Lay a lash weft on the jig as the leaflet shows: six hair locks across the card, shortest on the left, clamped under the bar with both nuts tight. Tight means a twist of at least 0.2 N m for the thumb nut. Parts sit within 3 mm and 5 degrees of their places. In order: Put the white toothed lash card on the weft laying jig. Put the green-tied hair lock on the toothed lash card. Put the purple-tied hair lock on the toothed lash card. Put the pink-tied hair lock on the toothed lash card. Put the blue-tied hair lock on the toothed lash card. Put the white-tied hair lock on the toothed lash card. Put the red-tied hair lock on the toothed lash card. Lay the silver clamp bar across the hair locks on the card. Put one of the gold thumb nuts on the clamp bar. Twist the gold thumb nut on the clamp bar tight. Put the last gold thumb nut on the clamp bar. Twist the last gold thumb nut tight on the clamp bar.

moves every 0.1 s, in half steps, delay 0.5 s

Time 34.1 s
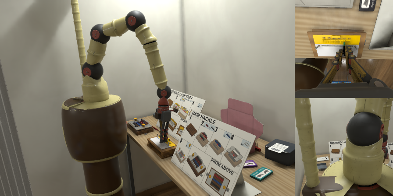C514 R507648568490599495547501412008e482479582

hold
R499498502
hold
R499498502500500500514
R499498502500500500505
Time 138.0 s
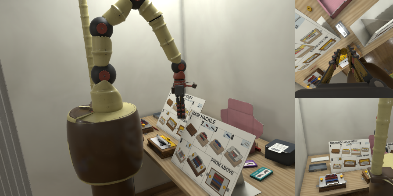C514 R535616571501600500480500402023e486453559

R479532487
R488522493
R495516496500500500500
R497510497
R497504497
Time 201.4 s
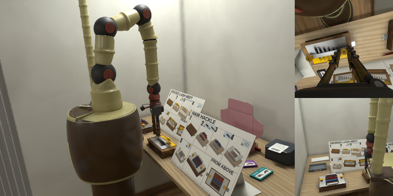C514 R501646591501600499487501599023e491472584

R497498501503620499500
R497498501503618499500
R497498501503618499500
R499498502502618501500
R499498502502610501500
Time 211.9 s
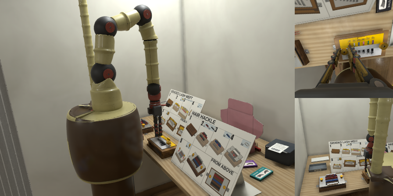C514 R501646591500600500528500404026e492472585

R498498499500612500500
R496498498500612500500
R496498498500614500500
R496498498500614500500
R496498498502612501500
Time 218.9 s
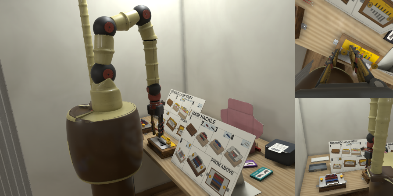C514 R501646591500600501581500442037e491473584

R499470497e505476504
R499458497e507464505
R499450497e507454505
R497444497e507450505
R497446497e507452505
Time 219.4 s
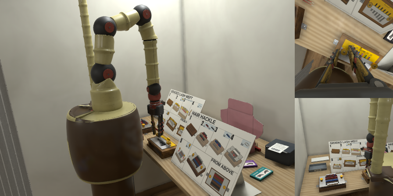C514 R501646591500600501581500442033e491472584

R499454497e507458505
R499458497e507462505
R499458497e507462505
R498458499e507462505
R496460498e507464505
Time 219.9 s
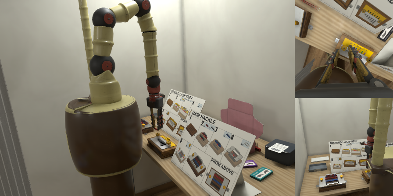C514 R501633591500600501581500442033e491461584

R497462497e507466505
R499460497e507466505
R499458497e507464505
R499460497e507466505
R497470497e507474505
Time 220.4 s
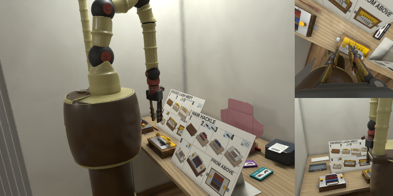C514 R501622591500600501581500442033e491450584

R497484497e507486505
hold
hold
hold
hold
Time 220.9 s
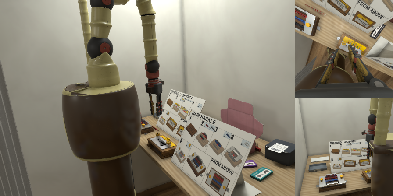C514 R501612591500600501581500442033e491439584

hold
hold
hold
hold
hold
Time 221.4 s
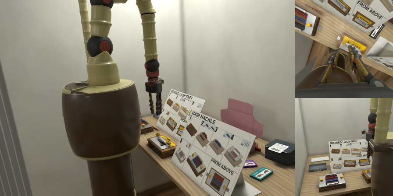C514 R501611591500600500581500442033e491438584

hold
hold
hold
hold
hold
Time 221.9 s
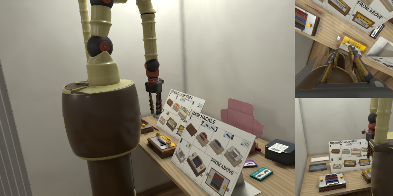C514 R501611591500600500581500442033e491438584

done
